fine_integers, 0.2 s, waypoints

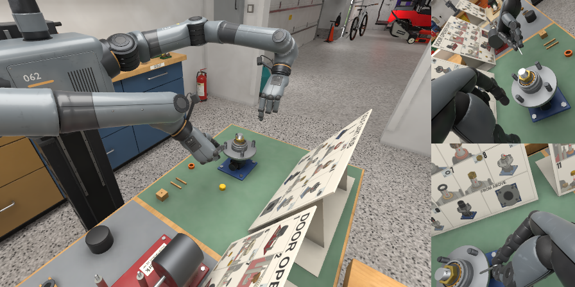R 503 238 143, -3 81 -59, 83 -30 -46, 0, tips 15 34 123, 23 46 123, 6 45 64, -14 43 57. L 540 460 193, 0 0 -100, -26 97 0, 29, tips 17 -15 123, 26 -77 125, 6 -44 75, -13 -40 66. Camera 843 -201 554, -52 64 -57, 78 63 0
50287,23753,14297,-19711,-10800,-5065,0,1512,3437,12285,2336,4576,12330,560,4498,6377,-1357,4303,5673,54015,45993,19289,4083,-31101,24,2880,1721,-1509,12348,2628,-7717,12515,560,-4360,7480,-1313,-4043,6647

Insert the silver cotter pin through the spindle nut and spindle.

51191,25488,14747,-18605,-10205,-5597,0,1805,4335,12014,2242,3643,11950,560,4505,6426,-1343,4249,5723,54013,46015,19274,4079,-31098,27,2884,1712,-1526,12348,2652,-7795,12492,560,-4412,7421,-1329,-4033,6579
